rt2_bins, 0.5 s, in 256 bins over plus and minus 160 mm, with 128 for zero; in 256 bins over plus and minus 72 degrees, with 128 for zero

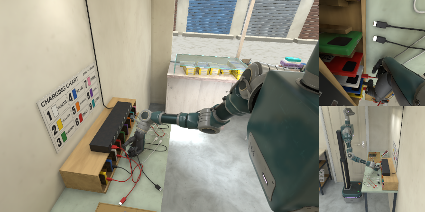R 519 -303 55, 53 84 -13, -19 -3 -98, 10, tips 18 29 106, 18 65 108, 7 43 74, -10 40 66, -21 39 59. Base. Camera 291 279 731, 9 -84 -54, -99 -12 3

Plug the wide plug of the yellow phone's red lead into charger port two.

0 100 133 167 121 117 140 228 128 128 128 128 128 128 128 128 128 128 128 128 128 128 128 128 128 128
